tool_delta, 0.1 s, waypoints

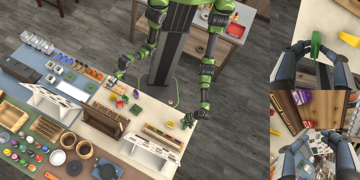R -71 1543 886, -56 50 -66, -32 -87 -38, 32, tips 0 -25 145, 12 23 146, -12 24 147. L 545 1726 678, -1 100 0, -99 -1 17, 17, tips 0 17 145, 12 -17 147, -12 -17 147. Base. Camera 2602, 7 87 49, 100 -8 0

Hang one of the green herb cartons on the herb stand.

R500500500500500500501t500500501i500500500m500500500 L501501468500499494486t500491497i500509497m500509497 B500500500
